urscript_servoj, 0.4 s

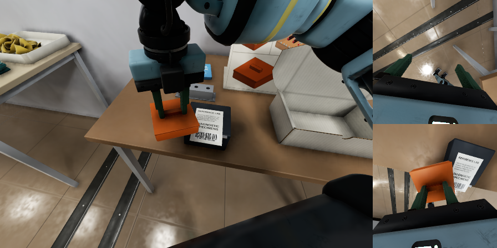R joints 142 21 -80 104 -72 101 -95, 449 -46 943, 0 0 -100, 0 -100 0, 39. L joints 147 66 -96 76 -85 104 -146, 537 526 916, 0 0 -100, 41 -91 0, 110. Torso joints 256. Base. Head -15 50. Camera 232 -18 1152, 62 -17 -76, -26 -97 0
servoj([2.4705, 0.3693, -1.4025, 1.8095, -1.2614, 1.7605, -1.6544]) # right
rq_move(165) # right
servoj([2.5570, 1.1596, -1.6712, 1.3263, -1.4858, 1.8229, -2.5531]) # left
rq_move(1) # left
set_torso([0.256])
set_base([0.000, 0.000, 0.0000])
set_head([-0.2634, 0.8720])

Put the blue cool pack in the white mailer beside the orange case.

servoj([2.4696, 0.3753, -1.4009, 1.8126, -1.2608, 1.7597, -1.6559]) # right
rq_move(188) # right
servoj([2.5584, 1.1572, -1.6710, 1.3302, -1.4862, 1.8249, -2.5483]) # left
rq_move(0) # left
set_base([0.014, -0.040, -0.1472])
set_head([-0.2672, 0.8712])
